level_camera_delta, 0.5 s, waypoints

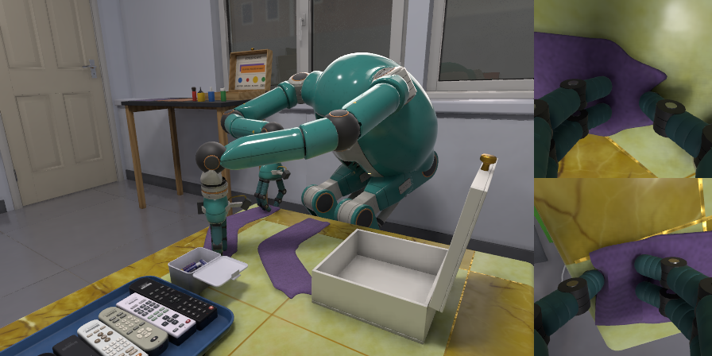R -2 394 1065, -6 100 -6, -76 -9 -64, 23, tips 0 -23 146, 12 17 147, -12 17 147. L -131 393 771, -2 99 10, 11 10 -99, 20, tips 0 21 146, 12 -16 147, -12 -16 147. Base. Camera 413, -1 27 96, 100 3 0

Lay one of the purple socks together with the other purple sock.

R494504496494500507482t500510500i500491500m500491500 L500504508509500501480t500490500i500511500m500511500 B500500500
